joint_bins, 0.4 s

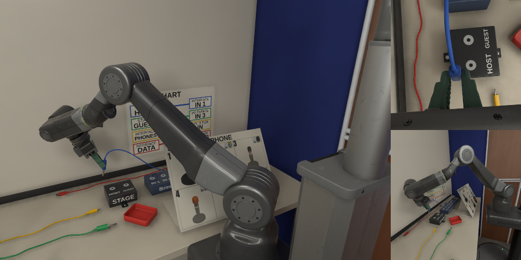R joints -38 62 50 -21 86 132, 634 266 149, -1 -45 -89, -100 0 2, 14. Torso joints 538. Base. Camera -358 388 631, 83 -45 -34, -48 -88 1

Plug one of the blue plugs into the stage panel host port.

119 135 139 107 140 141 0 128 128 128 128
